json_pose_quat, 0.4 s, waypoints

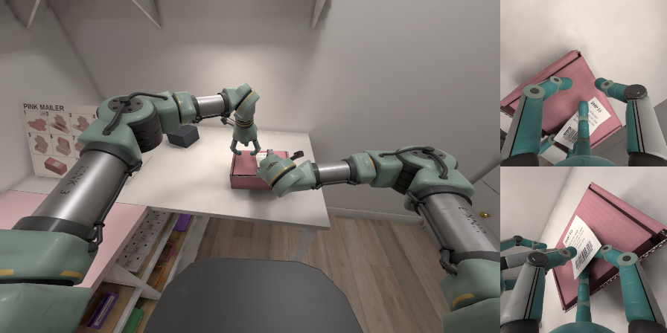R 586 -42 100, 82 9 -56, -56 -6 -83, 26, tips 0 -21 146, 19 10 147, -18 10 147. L 668 46 110, 31 0 -95, 95 1 31, 41, tips 0 28 147, 25 -14 147, -25 -15 146. Base. Camera 111 4 517, 74 3 -67, 5 -100 0
{"right": {"position": [0.586, -0.042, 0.100], "rotation": [0.350, -0.659, 0.588, -0.313], "gripper": 0.026, "thumb": [0.000, -0.021, 0.146], "index": [0.019, 0.010, 0.147], "middle": [-0.018, 0.010, 0.147]}, "left": {"position": [0.668, 0.046, 0.110], "rotation": [0.109, 0.696, 0.701, 0.111], "gripper": 0.041, "thumb": [0.000, 0.028, 0.147], "index": [0.025, -0.014, 0.147], "middle": [-0.025, -0.015, 0.146]}, "base": [0.000, 0.000, 0.000]}

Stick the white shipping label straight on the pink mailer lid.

{"right": {"position": [0.586, -0.043, 0.100], "rotation": [0.350, -0.659, 0.588, -0.312], "gripper": 0.016, "thumb": [0.000, -0.016, 0.146], "index": [0.015, 0.008, 0.147], "middle": [-0.013, 0.007, 0.147]}, "left": {"position": [0.668, 0.045, 0.102], "middle": [-0.025, -0.015, 0.147]}}
